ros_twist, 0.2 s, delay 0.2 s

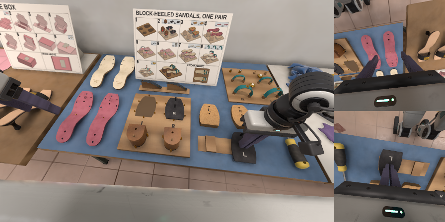R 321 -261 29, 0 0 -100, 7 100 0, 5. L 357 400 148, 27 -1 -96, 6 100 0, 85. Head 3 55. Camera 142 3 466, 57 3 -82, 5 -100 0

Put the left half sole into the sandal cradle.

right_twist: {linear: {x: 0.019, y: 0.021, z: 0.093}, angular: {x: 0.00, y: 0.00, z: 0.00}}
right_gripper: {position: 0.004}
left_twist: {linear: {x: 0.000, y: 0.000, z: 0.000}, angular: {x: 0.00, y: 0.00, z: 0.00}}
left_gripper: {position: 0.085}
head: {pan: 0.00, tilt: 0.00}
